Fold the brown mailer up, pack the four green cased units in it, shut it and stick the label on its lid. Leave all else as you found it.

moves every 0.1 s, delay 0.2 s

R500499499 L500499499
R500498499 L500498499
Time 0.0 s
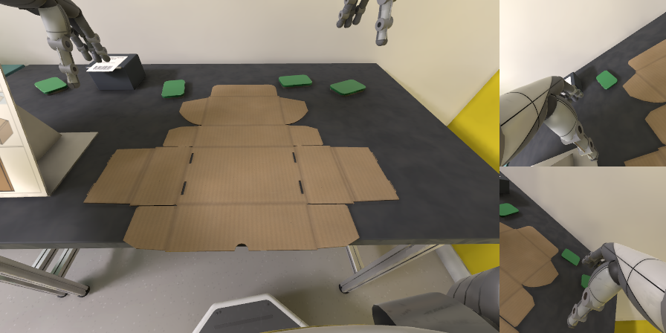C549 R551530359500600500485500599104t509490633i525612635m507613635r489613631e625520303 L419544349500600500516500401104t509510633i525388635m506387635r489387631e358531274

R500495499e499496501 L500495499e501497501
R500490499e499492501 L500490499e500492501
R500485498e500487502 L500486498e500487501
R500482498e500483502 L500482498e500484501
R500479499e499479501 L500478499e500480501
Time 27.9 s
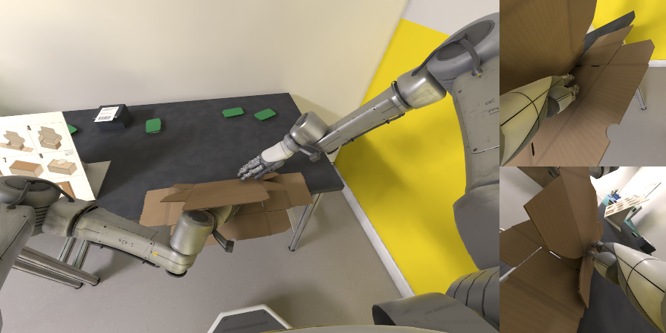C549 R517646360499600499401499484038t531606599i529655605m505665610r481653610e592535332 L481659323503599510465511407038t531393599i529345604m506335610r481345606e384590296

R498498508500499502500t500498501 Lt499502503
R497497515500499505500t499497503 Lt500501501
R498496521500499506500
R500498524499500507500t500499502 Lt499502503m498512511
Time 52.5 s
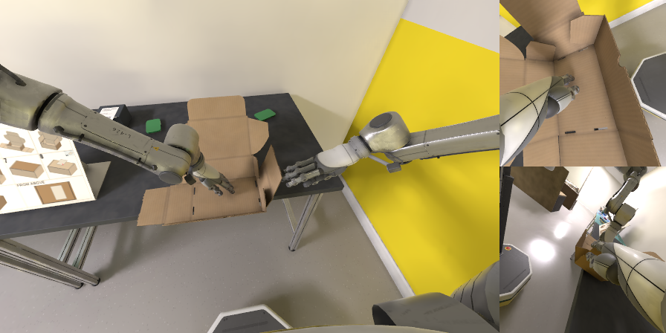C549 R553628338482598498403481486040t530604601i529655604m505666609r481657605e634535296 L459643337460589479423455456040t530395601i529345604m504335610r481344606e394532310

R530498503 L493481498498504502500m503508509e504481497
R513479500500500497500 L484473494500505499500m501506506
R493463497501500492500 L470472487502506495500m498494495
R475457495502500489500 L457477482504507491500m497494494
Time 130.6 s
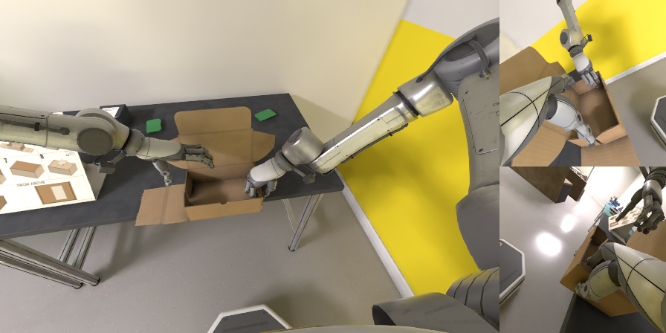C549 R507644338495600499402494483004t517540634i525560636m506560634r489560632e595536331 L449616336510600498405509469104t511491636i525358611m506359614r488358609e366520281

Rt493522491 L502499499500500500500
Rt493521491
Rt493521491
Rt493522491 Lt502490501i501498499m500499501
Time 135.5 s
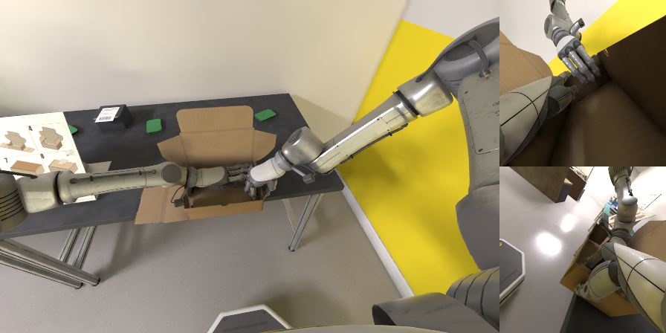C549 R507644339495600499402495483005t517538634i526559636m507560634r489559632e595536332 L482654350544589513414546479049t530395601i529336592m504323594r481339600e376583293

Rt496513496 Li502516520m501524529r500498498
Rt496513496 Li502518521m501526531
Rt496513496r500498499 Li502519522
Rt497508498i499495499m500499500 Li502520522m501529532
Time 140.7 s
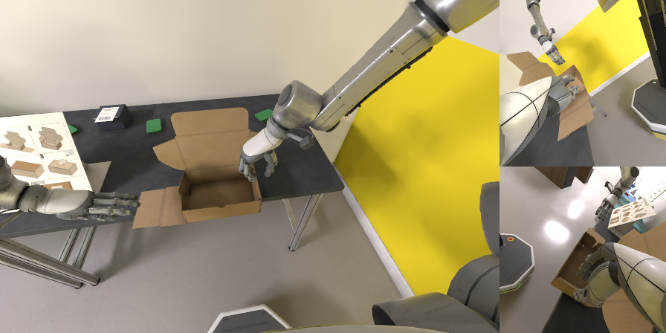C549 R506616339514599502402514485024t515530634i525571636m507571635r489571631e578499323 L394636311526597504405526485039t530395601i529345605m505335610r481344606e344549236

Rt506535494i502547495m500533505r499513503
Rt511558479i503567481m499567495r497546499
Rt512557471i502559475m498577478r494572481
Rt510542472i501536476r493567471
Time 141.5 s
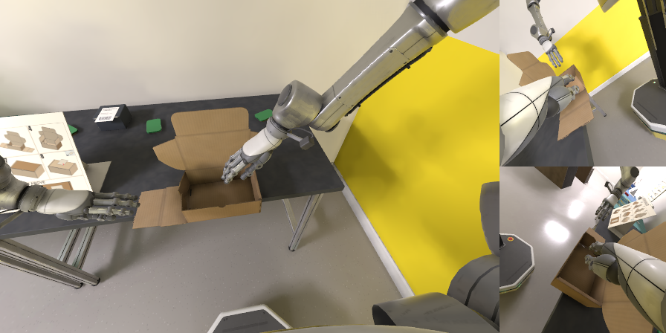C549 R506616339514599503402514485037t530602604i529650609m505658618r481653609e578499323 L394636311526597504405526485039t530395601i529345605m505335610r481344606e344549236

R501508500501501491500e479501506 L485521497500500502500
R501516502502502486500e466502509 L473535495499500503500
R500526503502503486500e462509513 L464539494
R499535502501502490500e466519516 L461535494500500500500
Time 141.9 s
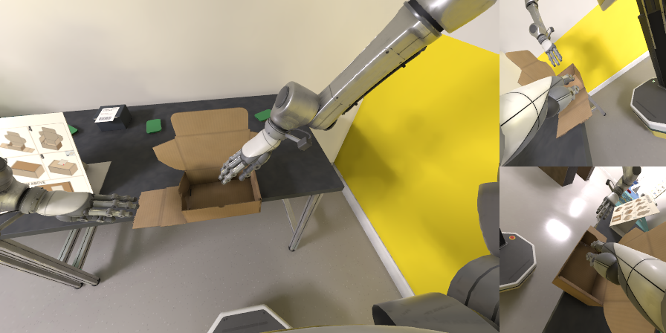C549 R506618339519598503403519485040t530604602i529655605m505665610r481657605e574499324 L391640311525597504404525485039t530395601i529345605m505335610r481344606e343551237

R498544499501501495500e474532520 L467532493501500499500
R498547498 L478530495501500499500
R499542498 L491532497
R501534499 L504532500500500500500
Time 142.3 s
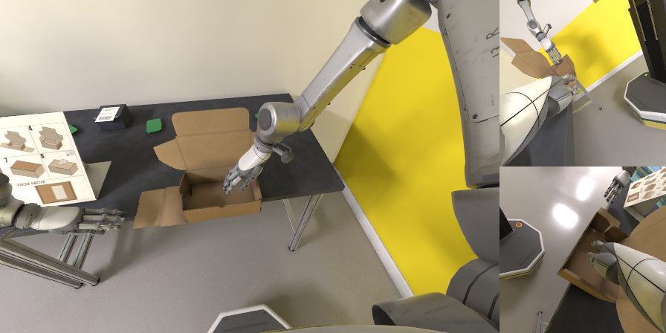C549 R507632340534594504407534488039t530604601i529655605m505665610r481657605e561506330 L377656308525597504405526485039t530395601i529345605m505335610r481344606e345560238

R503523500 L512528501e505521512
R504515499 L517522502e505515512
R503507499500500500500m500500501 L523513502
Rm500498503 L527506503
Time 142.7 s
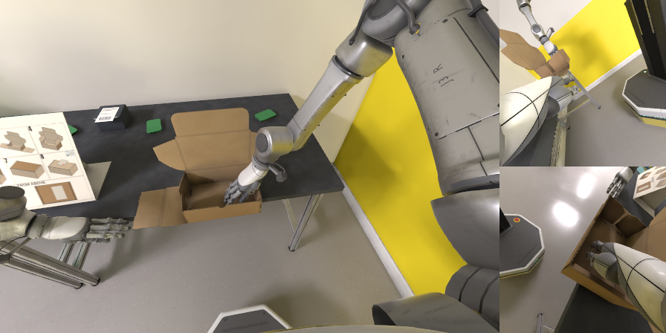C549 R506647340534594504407534489040t530604601i529655605m505666608r481657605e558518336 L376670308526596504405527485039t530395601i529345605m505335610r481344606e346571242

Rm500497505 L526498504
R501502499m500496505 L521488504
Rm499495506 L515475502500500501500
Rm499496504 L509466500500500502500
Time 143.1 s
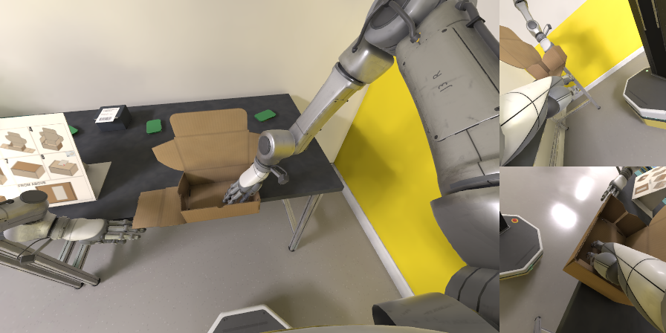C549 R506649341531595504406531489041t530605601i529655605m505669606r481657605e560521337 L386674310526597504405526485039t530395601i529345605m505335610r481344606e347573244

Rm499494507 L505461500500500502500m499500501e495470494
L503461499500500502500e496470494
L504462500499500502500
Rm500493508 L507463501499500502500
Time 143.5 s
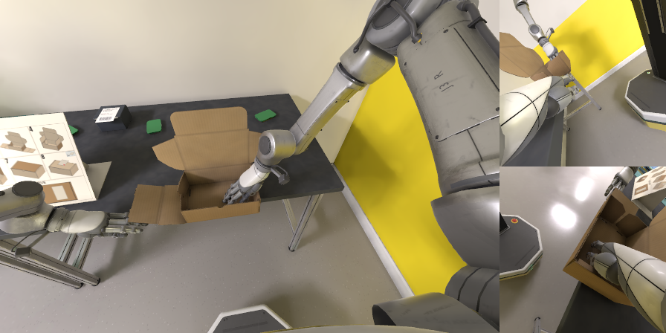C549 R506649340531595504406531489041t530605601i529655605m505669606r481657605e561521337 L390661310523597504404523485039t530395601i529345605m505335610r481344606e345563242

Rm500493509 L513464502500501502500
Rm500492509 L518466502500500502500
Rm500491510 L522468502499500501500m500497497
Rm500493508 L525470503499500501500m501496496
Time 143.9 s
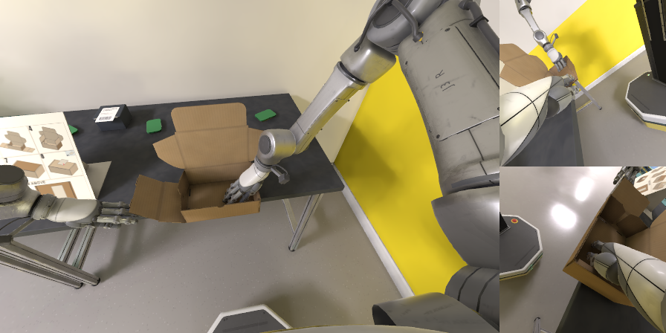C549 R506649341531595504406531489041t530605601i529655605m505668607r481657605e561521337 L392646311519598503403519485038t530395601i529345605m504338614r481344606e344552239

Rm500491510 L529474504500500502500m501496496
L532478504500500502500m501496495e502492509
L534481504500500502500e503494514
Rm500490510 L535484505500500502500
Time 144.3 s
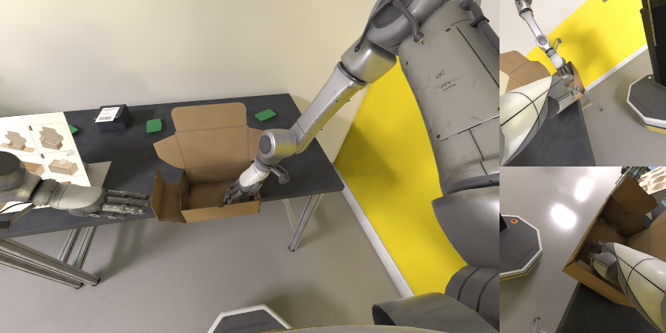C549 R506649341530595504406531489040t530605601i529655605m505668608r481657605e562521337 L404633313515599502402515484038t530395601i529345605m505337613r481344606e345545240

Rm500490511 L536488505500500503500m500498497
Rm499489511 L537492505500501503500m499500499
Rm499489512 L537496505500501504500m499500500
L535498504500500504500
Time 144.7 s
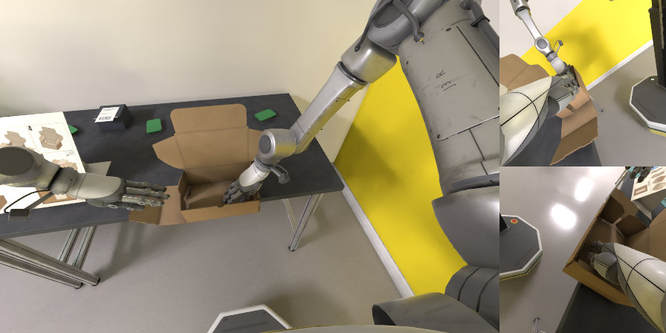C549 R506648341530595504405531489040t530605601i529655605m505667608r481657605e561521337 L416627315511599502402511484040t530395601i529345605m505334610r481344606e346544244

Rm500489512 L526500503
Rm500488512 L515501502500500501500
Rm500489512 L506501500
L499499499
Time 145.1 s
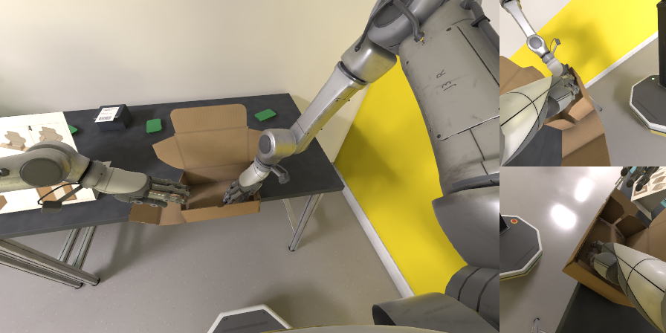C549 R506648340530595504405530488040t530605601i529655605m505667609r481657605e561521337 L429626317506600501401506485040t530395601i529345605m504334609r481344606e347547253

Rm499488512 L488495497501500499500
L476493495501500497500
L464496493501500495500
L456501493500500494500e495491474
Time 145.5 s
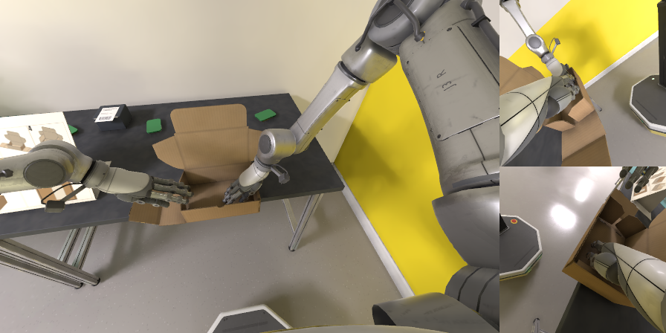C549 R506648340530595504405530489040t530605601i529655605m505667609r481657605e561521336 L428626317506600501401506485040t530395601i529345605m504334610r481344606e347547253

L452507493500500494500
Rm500488511 L452512493500500494500
L452517492501500493500
L453520492501500492500
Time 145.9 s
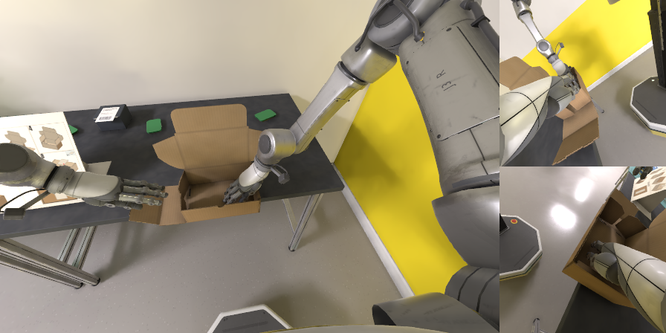C549 R506648341530595504405530489040t530605601i529655605m504666610r481657605e562521337 L411627314515599503402515485040t530395601i529345605m504334610r481344606e345543241

Rm500487512 L453522492501500491500
Rm500487513 L460520494501500492500
Rm500486513 L478513496500500495500
L494504498r500500499
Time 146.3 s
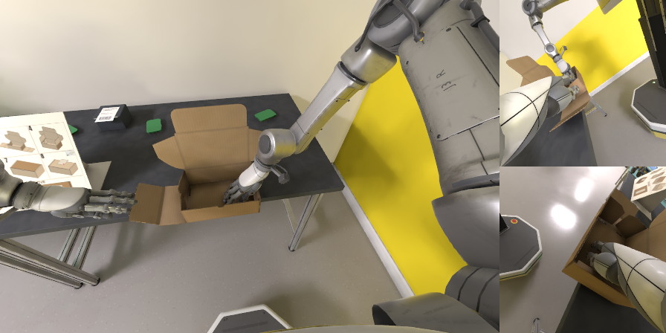C549 R506648341530595504405530488039t530605601i529655605m504666609r481657605e562521337 L391634311527596505405527485040t530395601i529345605m504334610r481344606e344547236

Rm500486513
Rm500486514
hold
Rm500486514
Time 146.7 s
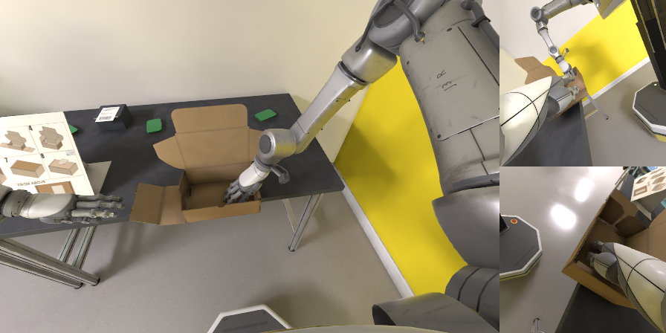C549 R506648341530595504405530488039t530605601i529655605m505665610r481657605e562521337 L386638310532595505406532486040t530395601i529345605m504334610r481344605e344550236

Rm500488513
Rm500488512 Lt499505505i500503503m500501501
Lt494524520i499509509m501509509r501503504
Rm500489511 Lt487560535i498524521m502525519r503510510
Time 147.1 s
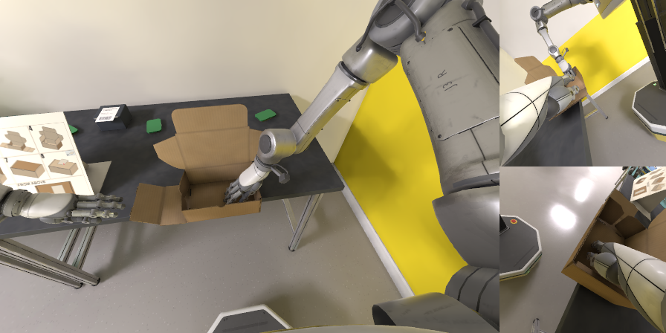C549 R506648341530595504405530489039t530605601i529655605m505665611r481657605e562521337 L385638310531595505406532485040t530395601i529345605m504334610r481344605e344550236

Lt482594529i497534525m502541522r505528521
Rm500489510 Lt485585514i497534521m501535514r506531520
Rm500490510 Li498520510m501523507r504523513
Lm500514503r502515506
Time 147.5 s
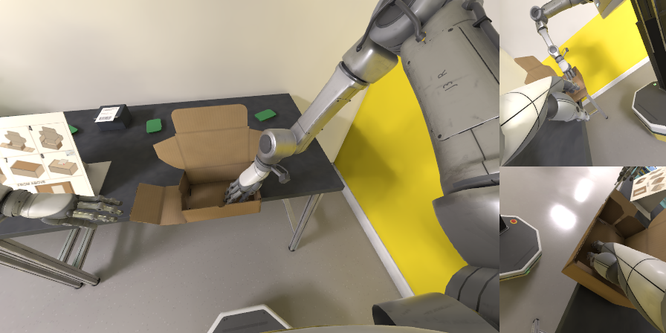C549 R506648341530595504405530489039t530605601i529655605m505665611r481657605e562521337 L385638310531595505406531485081t515468638i526373629m506367632r485363621e344550236

Rm500489510 Lt498513497i500501501r501511503
Lm500505500
Lt500499500i500496499m500500499
Lt505465505i501483492m500489498r499496499
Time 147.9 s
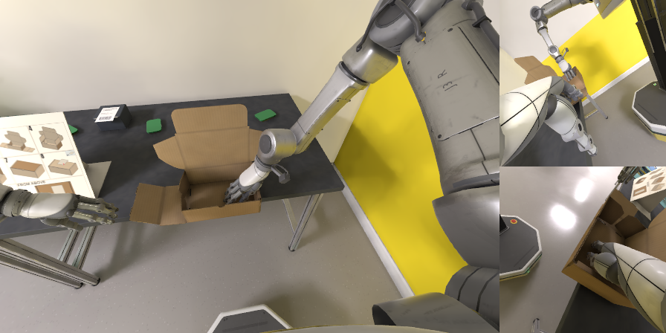C549 R506648341530595504405530489039t530605601i529655605m505665610r481657605e562521337 L385638310531595505406531485103t509506634i525388635m506387636r488385631e344550236

Rm499488511 Lt512427496i503469481m499472493r498487496
Rm499488512 Lt519402472i504464474m499461485r495470486
Lt516421464i503474479m498465482r494468482
Li501488488m499476483
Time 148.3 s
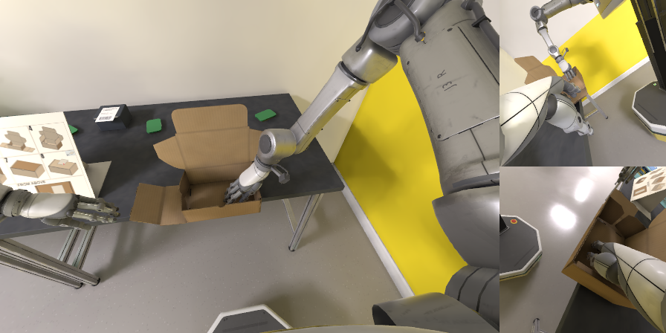C549 R506648341530595504405530489039t530605601i529655605m505665610r481657605e562521337 L385638310531595505406532485065t520441632i527360620m506360629r486372626e344550236

Rm500489511 Li500497496m499488489r497489491
Lt501495494i500496496m500494494r499492492
L501500500
L493507499500500501500t500499499e501501505
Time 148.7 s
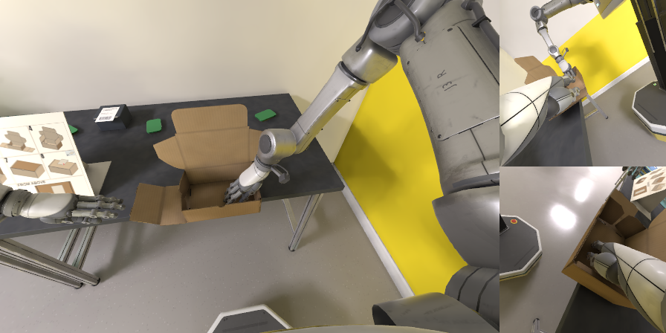C549 R506648341530595504405530489039t530605601i529655605m505665610r481657605e562521337 L385638310531595505406532485039t530397603i528348608m505336612r482348611e344550236

Rm500490511 L482516496500500502500i500499498r500499498e500507506
L477522495499500503500i501498498
L478525495
Rm500490510 L485527497500499502500
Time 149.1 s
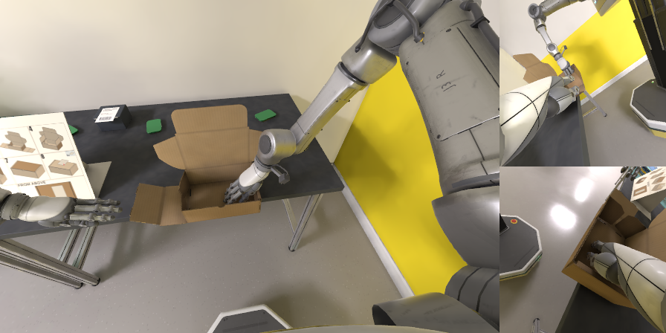C549 R506649341530595504405530489039t530605601i529655605m505666610r481657605e562521337 L380643309530595505406530485040t530396601i528345605m505334610r481344606e344551237

Rm500491510 L494529498
L504528500i500501501
Rm499491509 L511526501
L519522502i499502502e503514512
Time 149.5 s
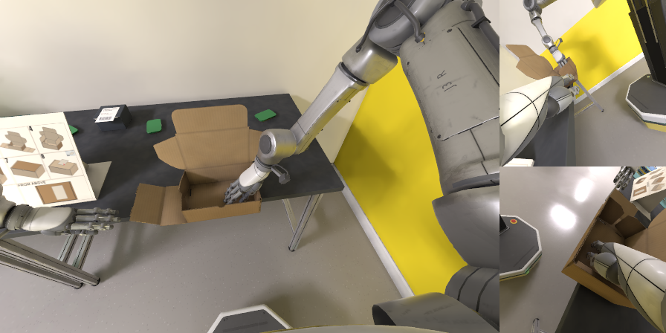C549 R506648341530595504405530489039t530605601i529655605m505666611r481657605e562521337 L375655308528596504405529484041t530396601i529343603m505334610r481343605e344559239

Rm499490510 L525518503
Rm499492508 L530514505
Rm499492507 L532513505
Rm499493506 L532511504
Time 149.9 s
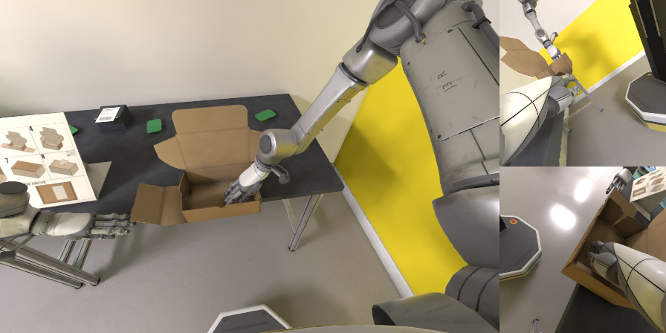C549 R506648341529596504405530489038t530605601i529655605m505663613r481657605e563521337 L383664309528596504405528484040t530396601i529345605m505334610r481343605e345565242

Rm499493506 L531508504
Rm499494504 L529505504
Rm499496503 L527502504e503503512
Rm499496502 L522496503500500501500e502499510
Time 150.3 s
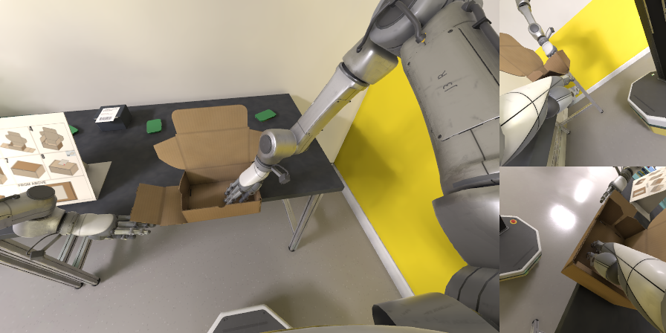C549 R506648341529596504405529488038t530605601i529655605m505664613r481657605e563522337 L396669311528596504405528484040t530396601i528345605m505334610r481343605e347569245

Rm500495504 L515490501e500494504
Rm500494505 L508485500500500501500
L504482500
Rm500494507 L504481500
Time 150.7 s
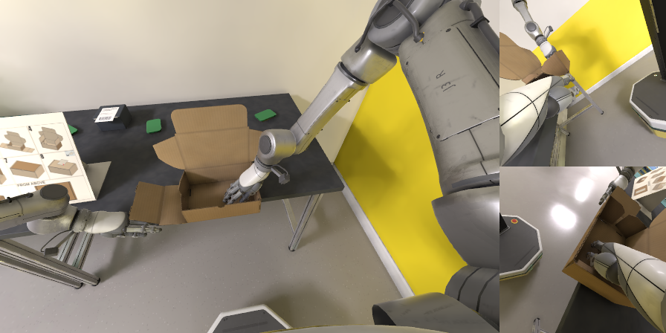C549 R506649340530595504406531488040t530605601i529655605m505667607r481657605e562521336 L403667312526596504405527484040t530396601i528345605m505334611r481343605e347568248

Rm500494508 L506480500m500500499
Rm500493508 L507481501
Rm500493508 L509482501m500498497
Rm500493508 L511483501m500497496
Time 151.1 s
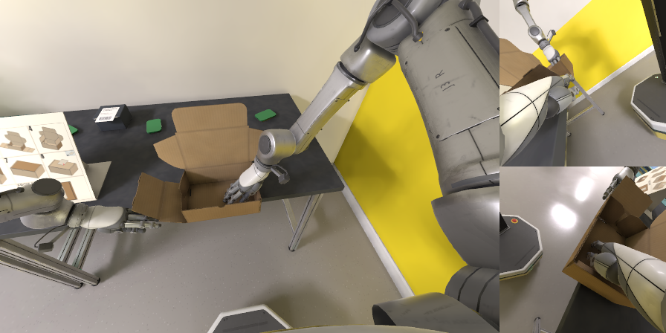C549 R506649340531595504406531489040t530605601i529655605m505667608r481657605e561521337 L405659313526597504405526484038t530396601i528345605m505337613r481344605e346563247

Rm500493509 L511483501
Rm500492509 L509488501
Rm500493508
Rm500492509 Lm500496496
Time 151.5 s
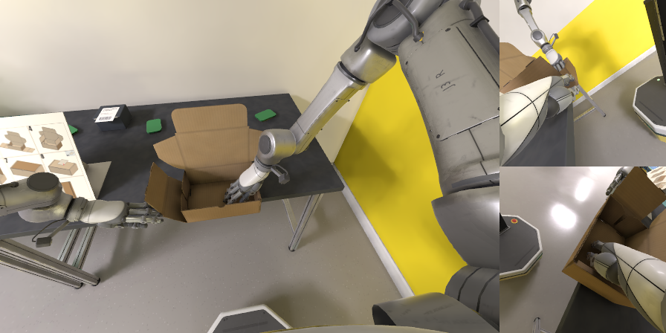C549 R506649341530595504406531489040t530605601i529655605m505667608r481657605e561521337 L409653313525597504405526484038t530396601i528345605m505338613r481343605e346559246

L501499499
Lm499496496
Rm500492509 L506495500500500501500m500495495e501496505
Rm500491509 L512489501500500502500e501490507
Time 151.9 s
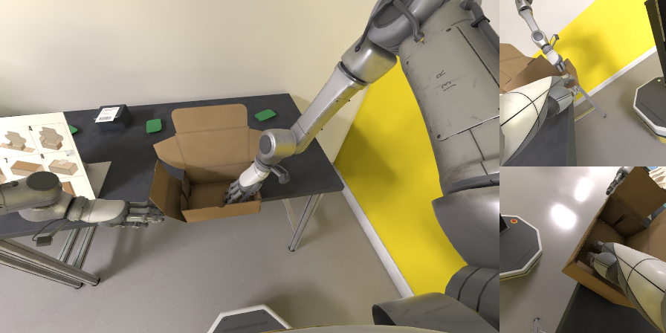C549 R506649341530595504405530489040t530605601i529655605m505666609r481657605e562521337 L409652313526597504405526484039t530396601i528345605m505337612r481343605e346559246

L517486502500500503500m500495494
L518486502500500503500
L517488502500500504500m500496494
L516490502499500504500m500497496
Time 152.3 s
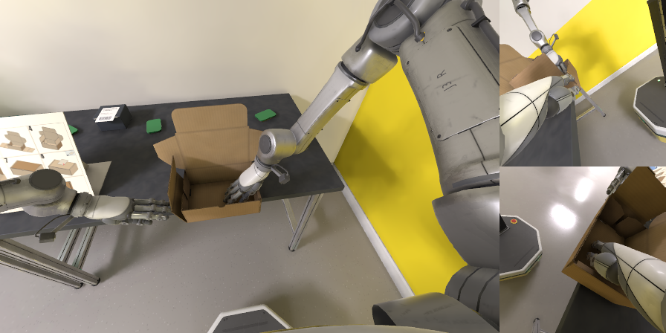C549 R506648341530595504405530489039t530605601i529655605m505666609r481657605e562521337 L414649314522597504404523484040t530396601i528345605m505334610r481343605e346555248

Rm499491510 L513493502499500503500
L507496501
Lm499497497
Rm500493507
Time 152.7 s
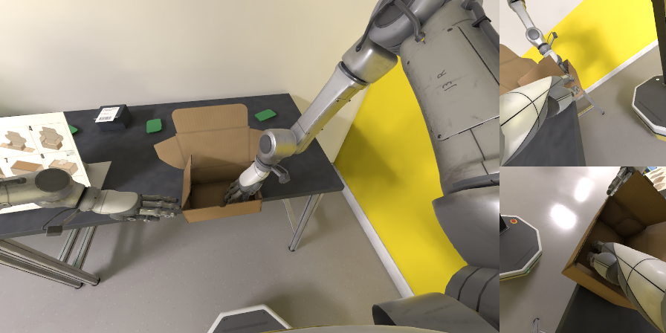C549 R506648341530595504405530489039t530605601i529655605m504664611r481657605e562521337 L419645315518598503403518484040t530396601i528345605m506334609r481343605e347552252

L500501500m499497496
Rm500494506 L496502499500500500500m498498497
L488505497501500499500m498498497
Rm500494506 L479508496501500497500m498498498
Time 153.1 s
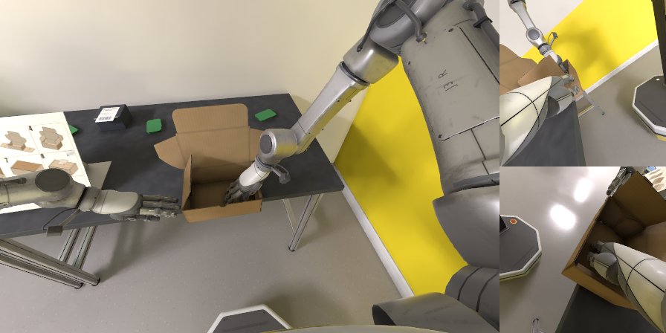C549 R506648341530595504405530489039t530605601i529655605m504664612r481657605e562521337 L419645315518598503403518484040t530396601i528345605m506333609r481343605e347552251

L474512495500500497500
L472515495500500497500
Rm500494506 L471509495500500497500m500501500e498506492
L470498495500500497500m501502502e498499491
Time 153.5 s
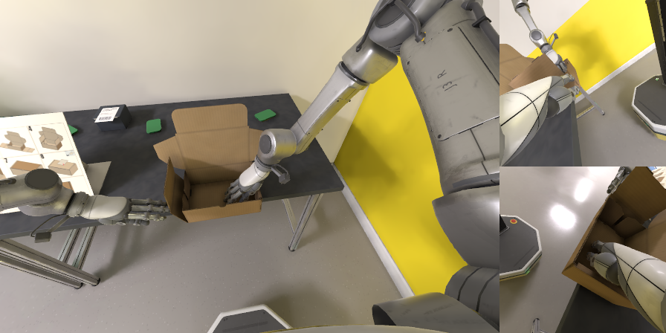C549 R506648341530595504405530489039t530605601i529655605m504665611r481657605e562521337 L410649313522597504404522484041t530396601i528345605m503331607r481343605e346555247

L469486495501500497500m501502502e497492489
Rm500494507 L468477494501500497500m501502502
L467473494500500497500
L467472495500500497500
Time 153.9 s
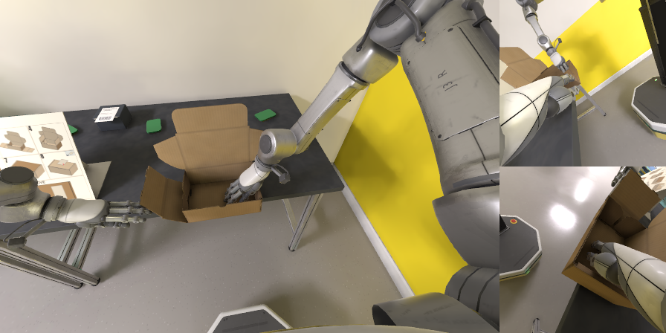C549 R506648341530595504405530489039t530605601i529655605m505665610r481657605e562521337 L397647311527596505405527485040t530396601i528345605m504333609r481343605e345554242

Rm501495506 L477480497500500498500
L491491498
hold
Rm501496505 L501499500499500500500
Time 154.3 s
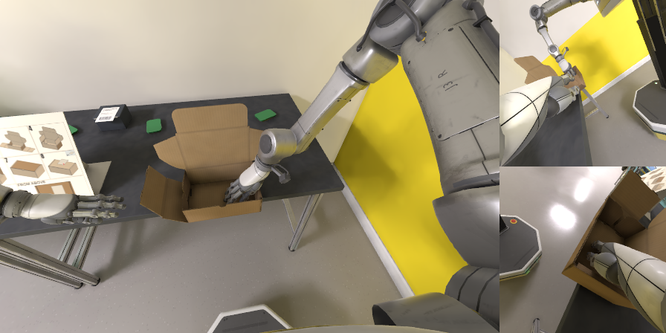C549 R506648341530595504405530489039t530605601i529655605m504665611r481657605e562521337 L385638310531595506406531485039t530396601i528345605m505335610r481343605e344549236

Rm500496505
hold
Rm500495505 Lt499504505i500503503m500501501
Lt493527523i499510511m501510509r501504504
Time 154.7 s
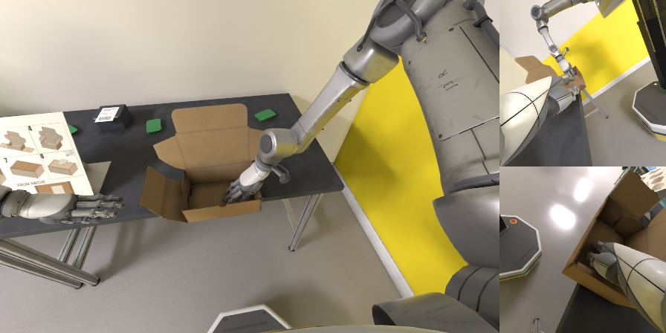C549 R506648341530595504405530489039t530605601i529655605m505666611r481657605e562521337 L385637310531595505406531484039t530396601i528345605m505335610r481343605e344548236

Lt486564535i498526522m501522516r503511511
Rm500496504 Lt482598528i497535525m502535520r506531522
Rm500495504 Lt485586511i498527517m501539516r506533520
Lm501523508r504523512
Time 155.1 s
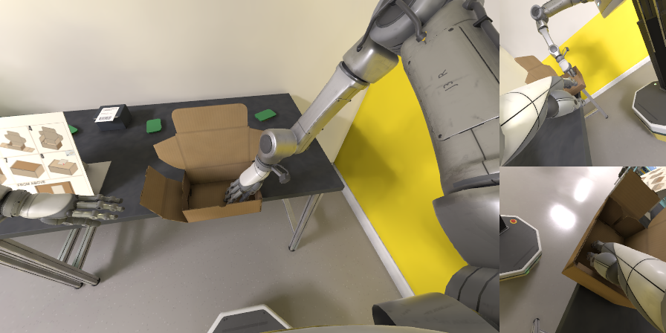C549 R506648341530595504405530489039t530605601i529655605m505665610r481657605e562521337 L385638310531595505406531484063t521436630i527363622m505351623r483351613e344548236

Li499508503m500516503r502515505
Rm500494506 Lt499509498
Lt500502499i500505502m500506501r500507502
Rm500495506 L514498505501500494500t500497500i500506501m500506501r500506501
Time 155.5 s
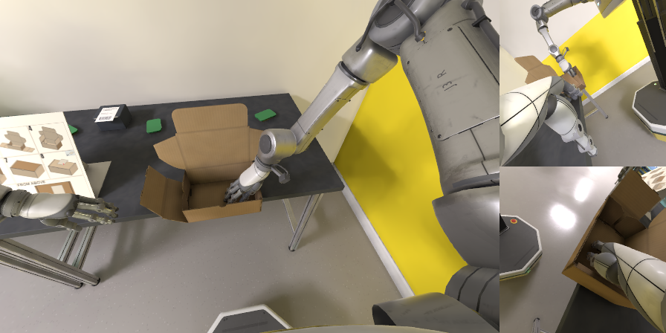C549 R506648341530595504405530489039t530605601i529655605m505665609r481657605e562521337 L385638310531595505406531484104t509506634i525385634m506384635r489383630e344548236

L532495514502501486500t501492500i500509500m500508500r500508501
L541494518503502482500t501491500i500510500m500510500r500510500e502536513
Rm501494507 L539494517503501483500i500510500m500511500r500511500e503542510
L529495512502501486500i500510500m500511500r500511500e503534506
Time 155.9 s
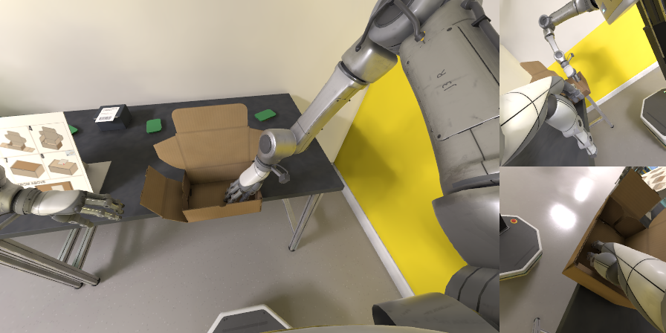C549 R506648341530595504405531489039t530605601i529655605m504665609r481657605e562521337 L394636314543590506411543486094t510504634i525395635m506393635r489392632e344552239

Rm500494507 L519496508502500491500t500498498i500505500m500511500r500511500e503524505
L511498504501500495500t501494500i500505500m500505500r500505500e502516502
Rm500495506 Li500504500m500504500r500504500e501510499
Lt501494500
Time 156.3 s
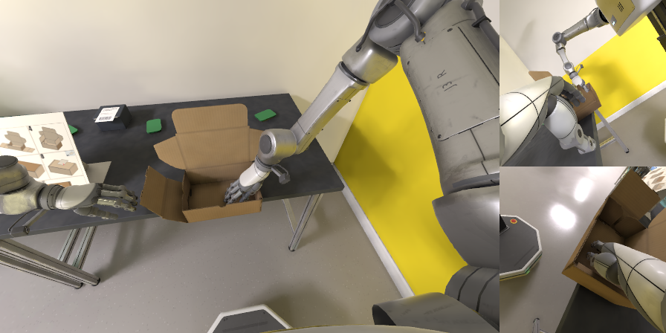C549 R506648341530595504405530489039t530605601i529655605m505665610r481657605e562521337 L405634318557581508419558488075t511497634i525405635m506407635r489406631e345565241

L501499499t500499500i500501500m500501500
Lt500495500i500503500m500502500
Lt500498500i501500500m501500500
L506497501500500499500i500499500m501500500e501506500
Rm500495506 L513494502i500499500m500499500e501510498
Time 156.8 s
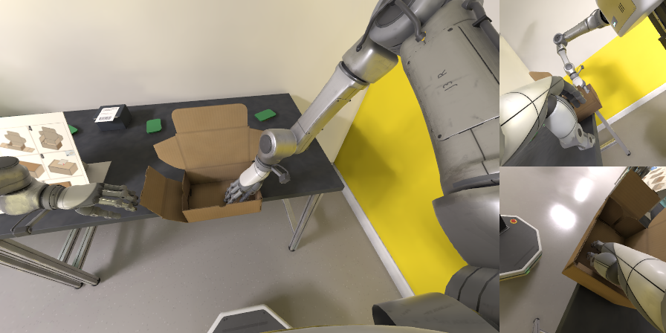C549 R506648341530595504405530489039t530605601i529655605m505666610r481657605e562521337 L406634319558581508420559489066t512491634i525409635m506409635r489408631e345568241

L519491503501500498500e502513499
L523489503501500496500e503516501
Rm500496505 L526487503501500495500e503516500
Rm500497504 L526487503501500495500e504519500
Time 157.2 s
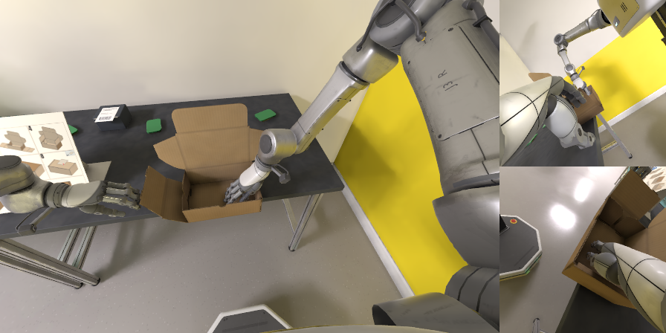C549 R506648341530595504405530489039t530605601i529655605m505666610r481657605e562521337 L410632319560580508421560489064t512489634i525409635m507409635r489408631e345571240

L526487504501500494500e505521501
Rm500496505 L525488504501500494500e506523502
L526490504501500495500e507524502
L527492504501500495500e508525504
